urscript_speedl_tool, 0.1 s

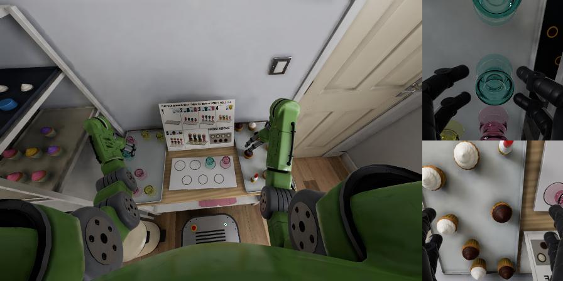R 255 605 354, 0 100 0, -100 0 -9, 126, tips 18 -74 147, 18 74 147, -18 74 147, -18 -74 147. L -500 738 392, 0 100 0, -100 0 -9, 54, tips 19 35 147, 18 -35 146, -18 -35 146, -18 35 146. Base. Camera 795, 0 84 55, 100 0 0

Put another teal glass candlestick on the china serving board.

speedl(in_tool([0.000, 0.000, 0.000, 0.00, 0.00, 0.00]), a=5) # right
rq_move(0) # right
set_thumb([0.000, 0.000, 0.000]) # right
set_index([0.000, 0.000, 0.000]) # right
set_middle([0.000, 0.000, 0.000]) # right
set_ring([0.000, 0.000, 0.000]) # right
speedl(in_tool([0.000, 0.000, 0.000, 0.00, 0.00, 0.00]), a=5) # left
rq_move(146) # left
set_thumb([0.000, 0.000, 0.000]) # left
set_index([0.000, 0.000, 0.000]) # left
set_middle([0.000, 0.000, 0.000]) # left
set_ring([0.000, 0.000, 0.000]) # left
set_base([0.000, 0.000, 0.00])
